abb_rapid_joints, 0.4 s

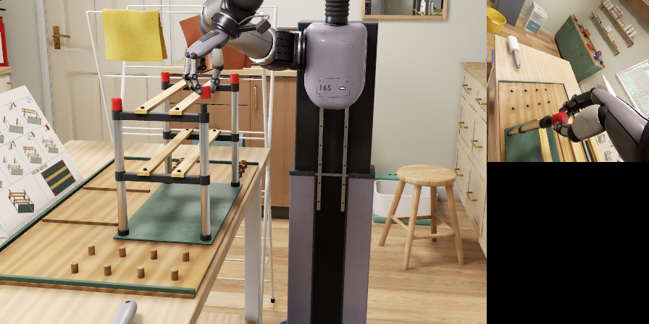R joints 111 30 84 59 -114 -98 78, 636 -237 337, -1 0 -100, 56 -83 0, 14, tips 13 24 104, 20 51 105, 5 50 105, -8 36 47. Torso joints 838. Base. Camera 1911 52 556, -95 -16 -27, -16 99 0
MoveAbsJ [111.2,30.4,83.8,58.6,-113.7,-97.9,77.7], vmax, fine, tool0;
g_MoveTo 13.5;
Set_thumb [12.7,24.4,104.1];
Set_index [19.7,51.2,105.0];
Set_middle [5.5,49.8,105.0];
Set_ring [-8.3,35.7,47.3];
Set_torso [838.4];
Set_base [0.0,0.0,0.0];

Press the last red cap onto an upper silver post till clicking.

MoveAbsJ [110.8,30.1,83.6,58.6,-113.9,-97.2,78.3], vmax, fine, tool0;
g_MoveTo 0.0;
Set_thumb [14.7,41.6,98.6];
Set_index [18.6,43.1,102.2];
Set_middle [4.9,41.4,100.9];
Set_ring [-8.2,35.3,47.6];
